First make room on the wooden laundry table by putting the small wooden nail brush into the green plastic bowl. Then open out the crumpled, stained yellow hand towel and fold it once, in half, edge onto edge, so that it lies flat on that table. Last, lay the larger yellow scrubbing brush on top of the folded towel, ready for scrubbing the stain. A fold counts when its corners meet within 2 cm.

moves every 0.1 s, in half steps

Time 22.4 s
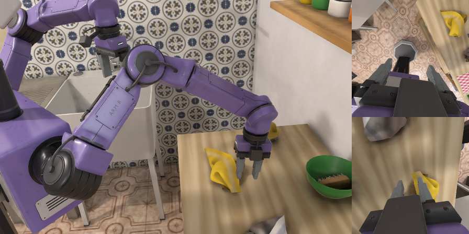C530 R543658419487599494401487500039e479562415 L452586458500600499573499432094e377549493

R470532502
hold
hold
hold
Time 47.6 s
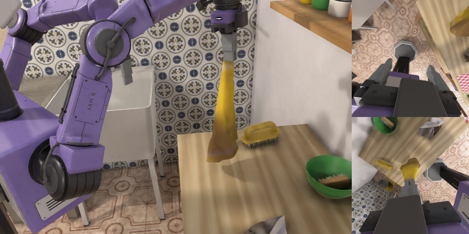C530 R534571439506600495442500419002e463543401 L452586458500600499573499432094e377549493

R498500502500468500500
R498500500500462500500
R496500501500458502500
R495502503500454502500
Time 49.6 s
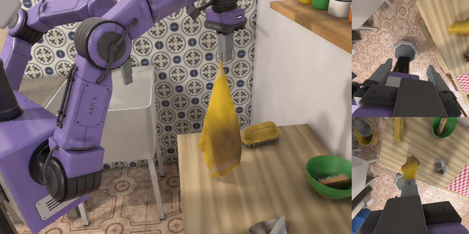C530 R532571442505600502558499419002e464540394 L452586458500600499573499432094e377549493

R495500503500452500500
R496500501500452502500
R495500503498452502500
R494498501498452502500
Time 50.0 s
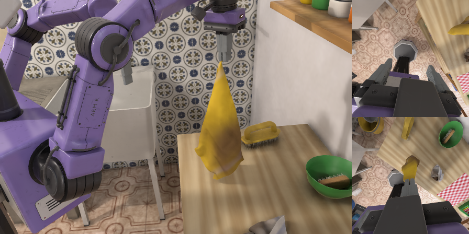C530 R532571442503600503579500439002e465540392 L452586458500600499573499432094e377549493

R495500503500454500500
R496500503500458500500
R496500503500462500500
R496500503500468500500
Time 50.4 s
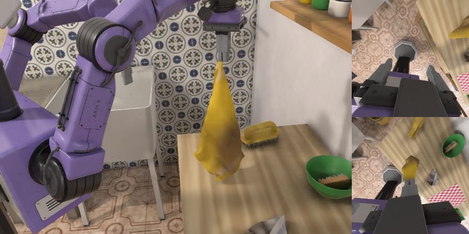C530 R531571443502600504591500459002e466540391 L452586458500600499573499432094e377549493

R498502502500472500500
R498506502500476500500
R498516502500482500500
R498524502500488500500
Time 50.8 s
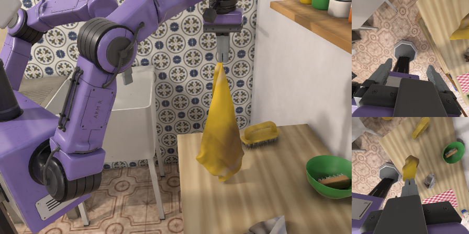C530 R531573443501600504596500470002e467540390 L452586458500600499573499432094e377549493

R498532502
R500534500
R500530500
R500524500
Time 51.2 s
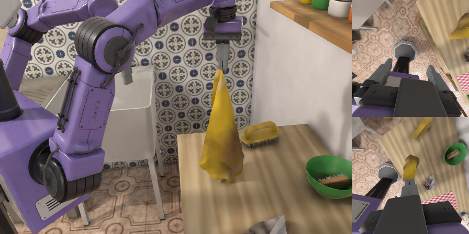C530 R531578444501600504596500472002e466540389 L452586458500600499573499432094e377549493

hold
hold
hold
hold
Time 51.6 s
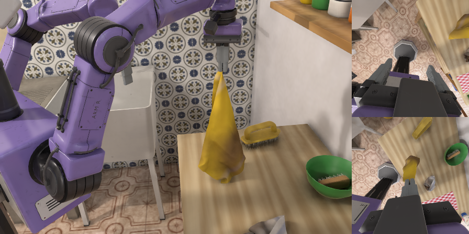C530 R531579444501600504596500472002e466540388 L452586458500600499573499432094e377549493

hold
hold
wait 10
L506502499501502496460
L516506497504506491460
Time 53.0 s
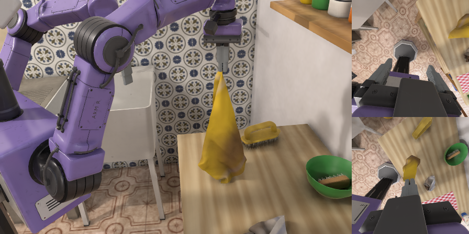C530 R531579444501600504596500472002e466540388 L452586458500600499573499432087e377549493

L530510496507512482460
L544516493511518475482
L556520493514522469500
L564522491515526464500
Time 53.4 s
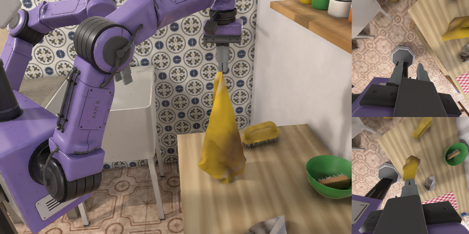C530 R531579444501600504596500472002e466540388 L457589457511599503567495426038e378550493

L567522488514528460500
L567520488514528460500
L567520488514528458500
L567518488516528460500
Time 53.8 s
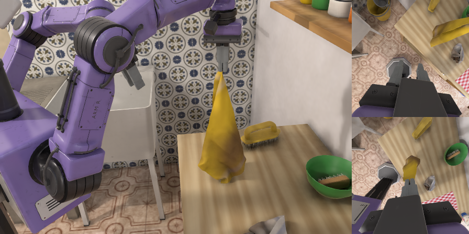C530 R531579444501600504596500472002e466540388 L468592456532594508554489417038e380552495

L567518488516528458500
L567518488516528460500
L567520486516528460500
L567520486516528460500
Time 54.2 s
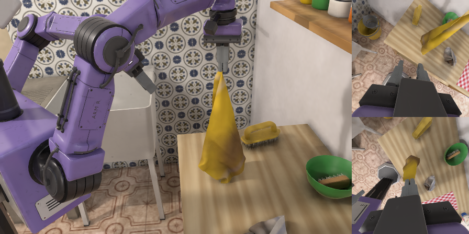C530 R531579444501600504596500472002e466540388 L478595454552585509538487409038e382555498

L564518485516528458500
L562516485514528458500
L562516483514528460500
L564516485514528460500
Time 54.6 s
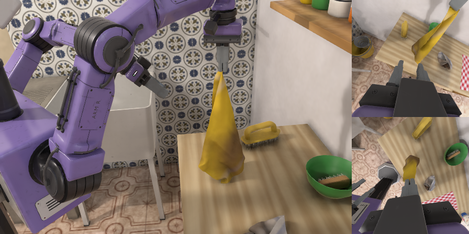C530 R531579444501600504596500472002e466540388 L488598452570571507522488403038e384558500

L564518483516528460500
L564520483516528460500
L560518482516528460500
L556516484515526464500
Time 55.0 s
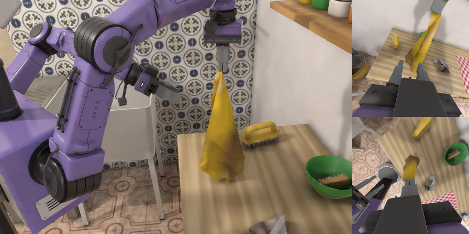C530 R531579444501600504596500472002e466540388 L498601449584554501505494400038e388562501

L544512487512522471500
L533510489508516478500
hold
L507502496502504491500
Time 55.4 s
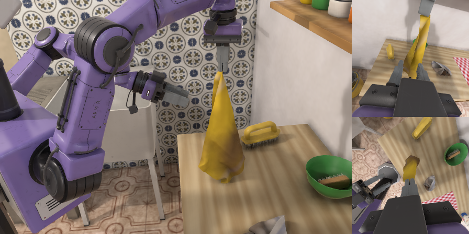C530 R531579444501600504596500472002e466540388 L504602447590543495495499400038e391567502

L502500500
hold
hold
hold
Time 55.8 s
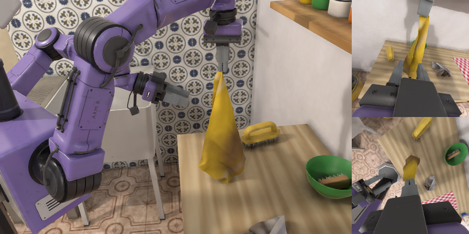C530 R531579444501600504596500472002e466540388 L505602447591541494494500400038e391567503

L512504500
L526508499
L549516500
L566520503
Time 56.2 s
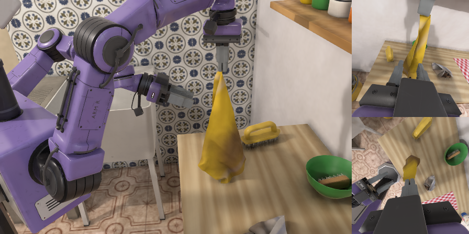C530 R531579444501600504596500472002e466540388 L509604447591541494494500400038e393568501

L574524503
L572526502
L563526499
L555526497
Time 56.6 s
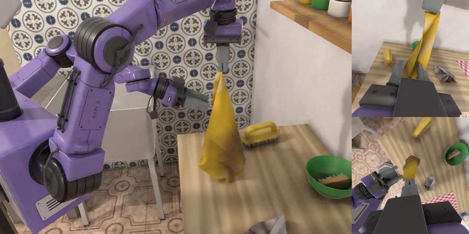C530 R531579444501600504596500472002e466540388 L520608447591542494494500400038e400572497

L548526496
L542528497
L531536500
L520544500
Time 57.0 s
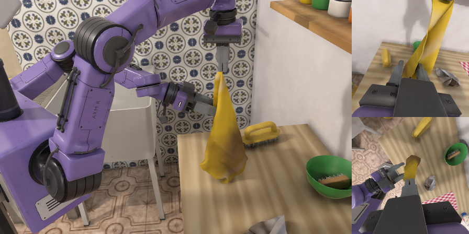C530 R531579444501600504596500472002e466540388 L526613447591541494494500400038e405577493

L508554500e511536506
L500560502
L494570501
L492574502
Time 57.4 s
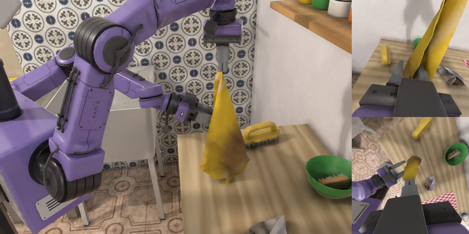C530 R531579444501600504596500472002e466540388 L527622447591541494494500400038e407582494

L492578502
L494580499
L495580497e511552506
L497580496e509556506
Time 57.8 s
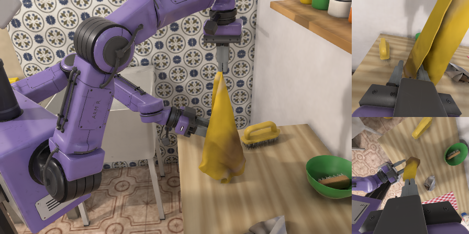C530 R531579444501600504596500472002e466540388 L526634447591541494494500400038e409589495

L497576495
L495572495
L495566497
L496560499
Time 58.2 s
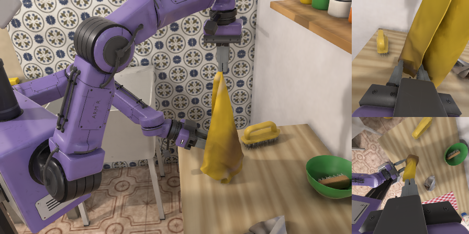C530 R531579444501600504596500472002e466540388 L525646446591541494494500400038e410597495

L498550500
L498538500
L498522500
L498510500
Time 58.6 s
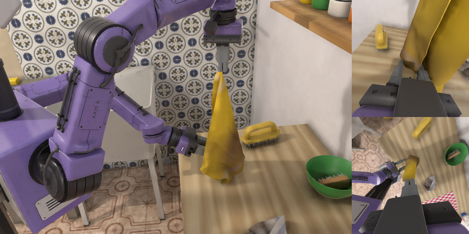C530 R531579444501600504596500472002e466540388 L525651446591541494494500400038e411601495

hold
hold
hold
hold
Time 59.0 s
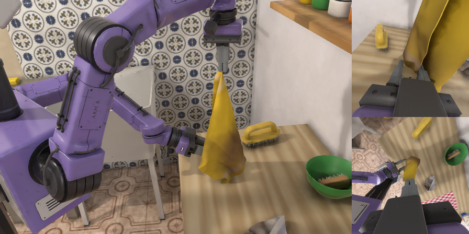C530 R531579444501600504596500472002e466540388 L525652446591541494494500400038e411601495

hold
hold
hold
hold
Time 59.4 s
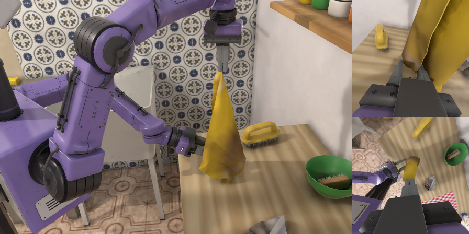C530 R531579444501600504596500472002e466540388 L525652446591541494494500400038e411601495

hold
hold
hold
L502496500
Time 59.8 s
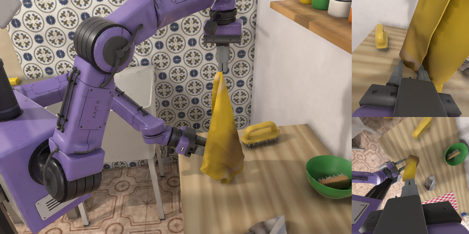C530 R531579444501600504596500472002e466540388 L525652446591541494494500400038e411601495

L504494501500500500490
L505492503500500500490
L505492505500500500490
L505494505500500500483
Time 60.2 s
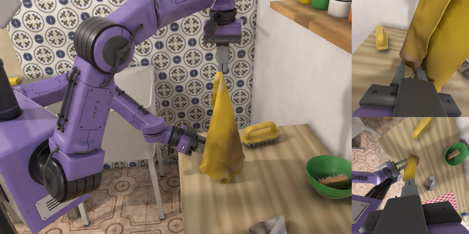C530 R531579444501600504596500472002e466540388 L526651447591541495494500400028e411601495

L506496507500500500490
L506500507500502500490
L504500507500502500490
L501500506500500500482
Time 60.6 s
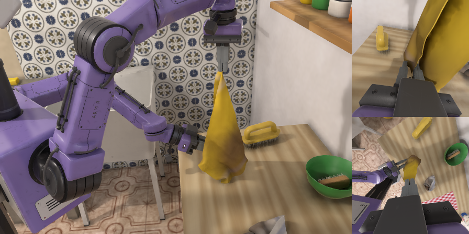C530 R531579444501600504596500472002e466540388 L527650448591541494493500400005e411600495

hold
L496498503
L494496501e495502507
hold
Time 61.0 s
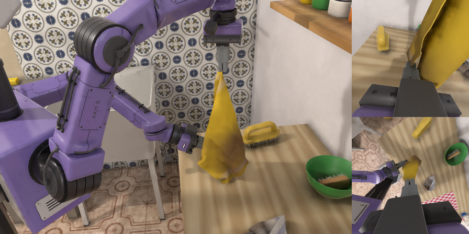C530 R531579444501600504596500472002e466540388 L526650448591541494494500400002e411600495

hold
hold
hold
L500500500
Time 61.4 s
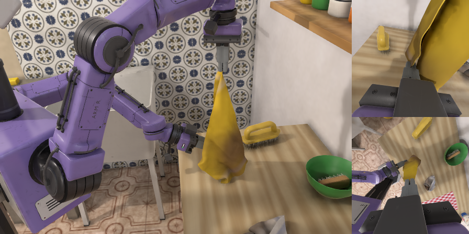C530 R531579444501600504596500472002e466540388 L526650448591541494494500400002e410601496

hold
hold
hold
hold
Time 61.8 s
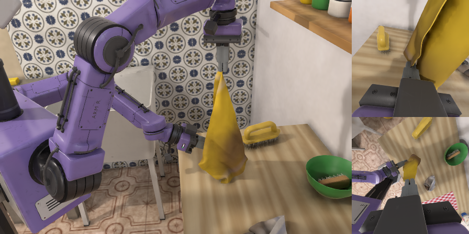C530 R531579444501600504596500472002e466540388 L526650448591541494494500400002e410601496

hold
hold
hold
hold
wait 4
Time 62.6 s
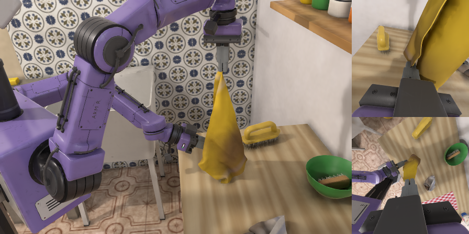C530 R531579444501600504596500472002e466540388 L526650448591541494494500400002e410601496

hold
hold
hold
hold
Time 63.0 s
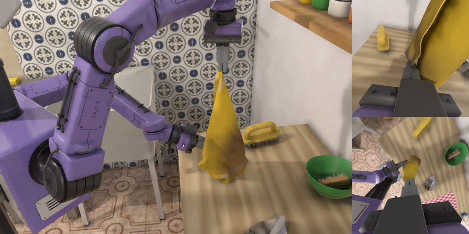C530 R531579444501600504596500472002e466540388 L526650448591541494494500400002e410601496

hold
hold
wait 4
Le501488496
Le505458483
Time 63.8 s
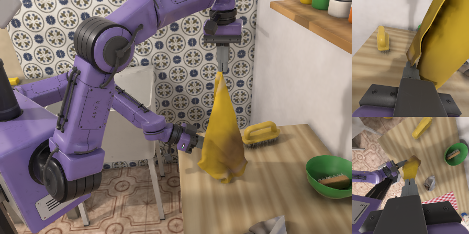C530 R531579444501600504596500472002e466540388 L526650448591541494494500400002e410600496

Le510434467
Le511416453
Le511418445
Le510422437
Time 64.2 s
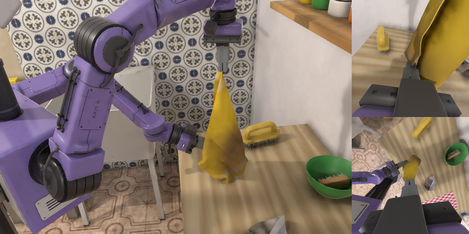C530 R531579444501600504596500472002e466540388 L526650448591541494494500400002e412590490

Le509430433
R502500498500498500500 L499494504500502500500e503448453
R504500497500496500500 L499484504499506496500e495470485
R507502493500490500500 L499468504496514493500
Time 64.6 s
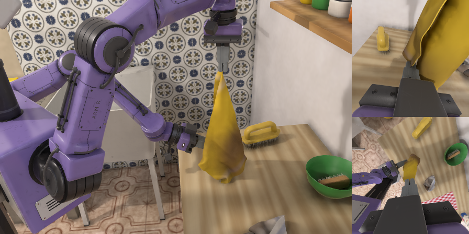C530 R531579443501600504596500473002e466540388 L526649448591541493493500400002e413581482

R510502490500486500500 L498452502495524487500
R516504487500480500500 L496438503494532483500
R519506484500476500500 L495432503494538481500
R525508481500472498500 L491428506494540483500
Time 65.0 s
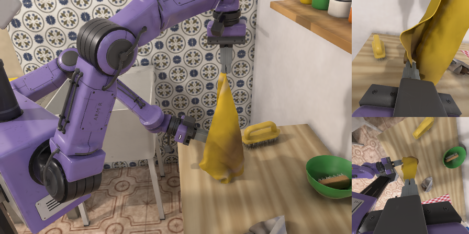C530 R533579441501600504598500481002e468540387 L526641449592534480479498402002e409583492

R526510478500470498500 L489428508495542485500
R528512478502468498500 L484430511498542490500
R530512478502468498500 L482434512501544496500
R532514475502466498500 L478438515507542503500
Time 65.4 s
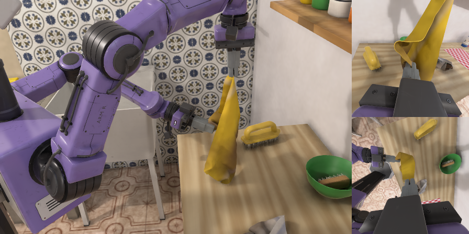C530 R537581438501600505600499498002e471542384 L524630450587528459458498409002e402591504

R531516473502464498500 L477442515510540510500
R531518473502462498500 L475446519517536515500
R531520473502462498500 L475450519522532518500
R533520473500462498500 L477454525529524521500
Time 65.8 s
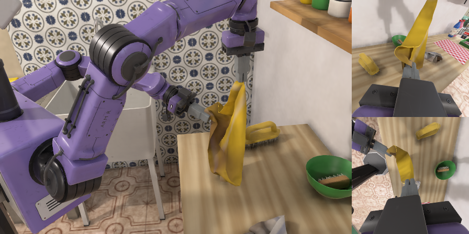C530 R542584434501600506598498518002e475543380 L520622452575536445441502419002e399588506

R533520473500462498500 L477458529533518522500
R534522475502462498500 L478462533535514523500
R532522475502462498500 L479464535539510521500
R532522475502462500500 L481466535540508518500
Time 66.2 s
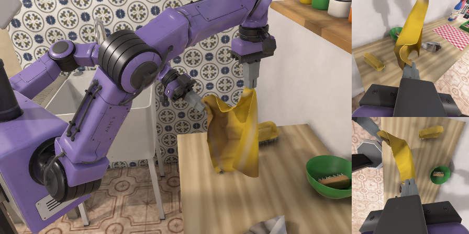C530 R547587430501600507593497537002e479545377 L517616457565554447433508426002e399577502

R532522475502462500500 L484466534543506512500
R531522473502464500500 L488468533545506509500
R532522475502464500500 L490470533546504505500
R531520473502466498500 L492470532546504505500
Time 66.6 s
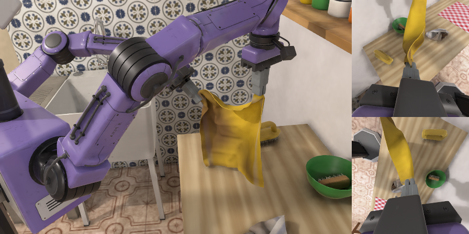C530 R552591427499600508583496555002e484549374 L515611462560569459430521432002e398568496

R530520476502468498500 L492470532546502503500
R526518478502470498500 L494470530545502501500
R523516483502474500500 L495472527545500499500
R520514486502476500500 L497474525547498499500
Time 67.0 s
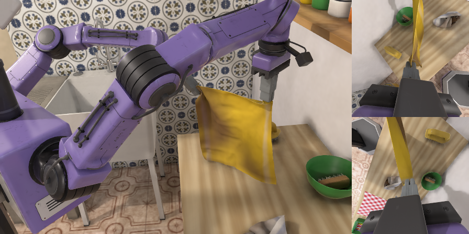C530 R556594423499600508573495568002e487551372 L514606467559577476429536439002e397562489

R518514486500480500500 L499474523546496497500
R516512487500482500500 L498476521544496497500
R514510489500484500500 L497476517542496495500
R511508492500486500500 L497480515536496497500
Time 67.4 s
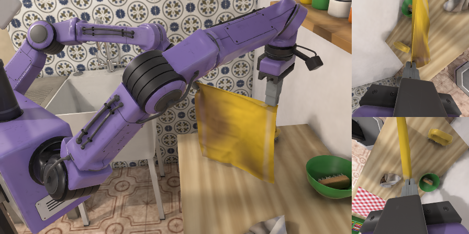C530 R559596421497600509565495576002e490554372 L514603470561579496431550448002e396556481

R509506494500490498500 L497484513528498496500
R505504495500494498500 L498490509518498498500
hold
R502500498
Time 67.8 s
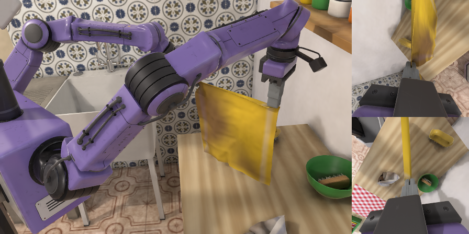C530 R560596420497600509562495579002e490554371 L513601471562578507432557454002e396553477

hold
hold
hold
hold
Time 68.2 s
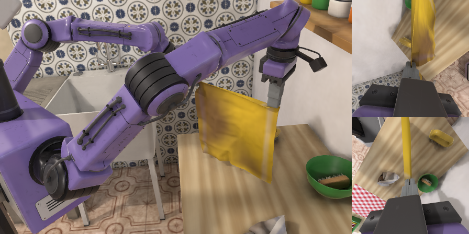C530 R560596420497600509561495579002e490554371 L513601472562578508432558455002e396553476

hold
hold
hold
hold
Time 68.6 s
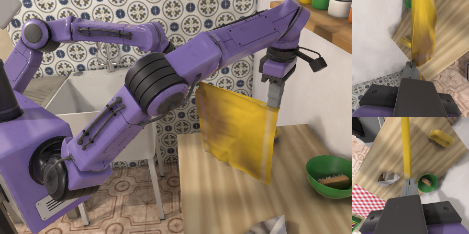C530 R560596420497600509561495579002e490554371 L513601472562578508432558455002e396553476

hold
hold
hold
hold
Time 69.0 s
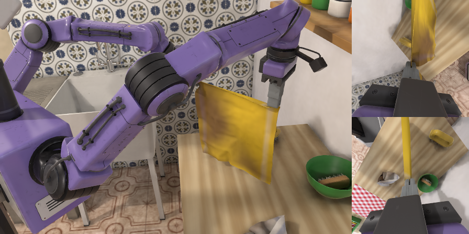C530 R560596420497600509561495579002e490554371 L513601472562578508432558455002e396553476

hold
hold
hold
hold
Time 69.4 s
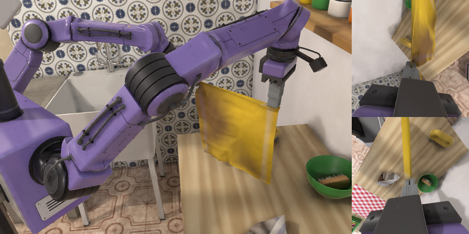C530 R560596420497600509561495579002e490554371 L513601472562578508432558455002e396553476

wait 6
R496502493 L493500497498500502500
R489502486 L486502491
R479506476498500500500 L473504479495498507500
R467506466496500503500 L463506471494498511500
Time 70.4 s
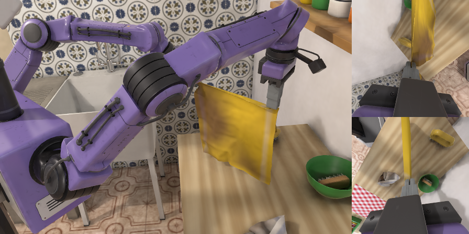C530 R559597419497600509561495579002e489554369 L512601471561579507432557454002e395553476

R459510457 L456508462493496516500
R454512454496500503500 L451510461493496518500
R452516453495502503500 L451512459493496518500
R448520454495500505500e502528410 L449512459493496518500
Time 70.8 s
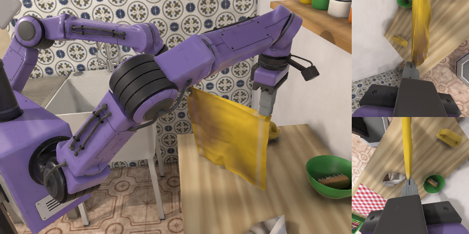C530 R552599413496600508561497579002e485551361 L506602465554584506428550451002e393550474

R450522457495500503500e542588385 L449514461491498518500
R461522461496500501500e556614384 L454518465491498516500
R482526473e551604420 L472526475
R502532489e539576461 L494532491
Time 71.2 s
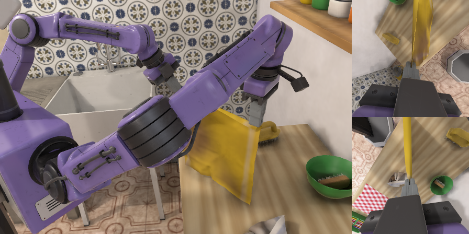C530 R545602407494600506561499579002e491564344 L499605459547588503425542448002e390548473

R522534518501502496500e537552501 L518534519501502494500
R543534542503502495500e537534529 L541534543506504480500
R563538559507502493500 L561538559508504472500
R575546566508500490500 L574544564510506467500
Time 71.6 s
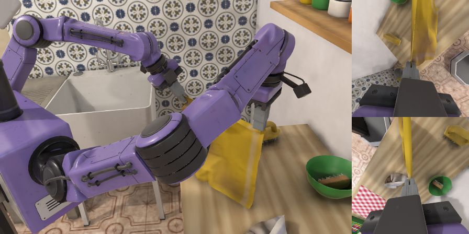C530 R550607411496600507562497579002e497571346 L503610463553585505427548450002e392550474

R580558569510500488500 L581556565506508468500
R582570569511500485500 L583566567502510471500
R582578571511502483500 L581576567499510474500
R582584571512502481500 L579582567496510478500
